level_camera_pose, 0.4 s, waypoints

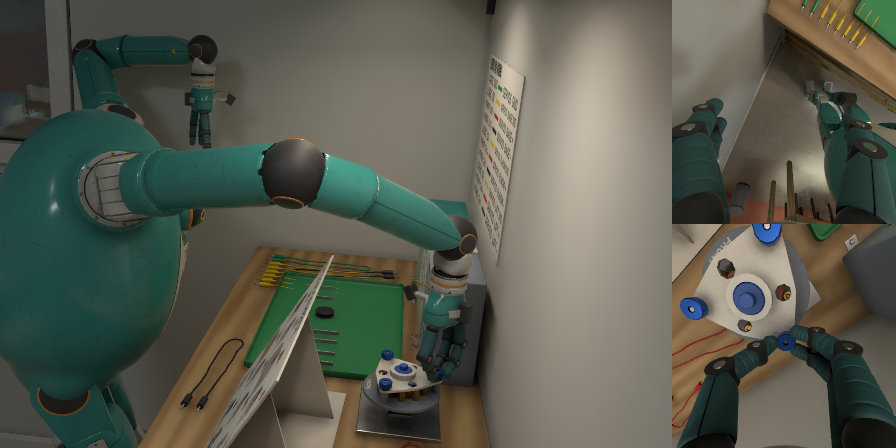R 210 590 1058, 0 100 0, 66 0 75, 13, tips 0 -15 145, 12 14 146, -12 15 146. L -311 393 1760, 0 100 0, 34 0 -94, 126, tips 0 75 145, 12 -74 147, -12 -74 147. Base. Camera 691, 2 31 95, 100 -7 0
R552648515500600500566500575013t500500500i500500500m500500500 L422598690500600500534500406126t500500500i500500500m500500500 B500500500

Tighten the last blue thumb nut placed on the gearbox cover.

R553648515500600500555500584014t500498500i500502500m500502500
